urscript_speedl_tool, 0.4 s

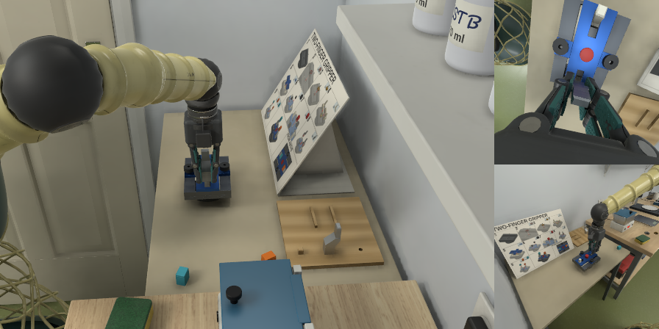R -97 722 1016, 0 100 0, 100 0 6, 21. Camera 774, 0 57 82, 100 0 0

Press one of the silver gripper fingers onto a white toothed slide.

speedl(in_tool([-0.004, 0.000, 0.022, 0.00, 0.00, 0.00]), a=5)
rq_move(255)
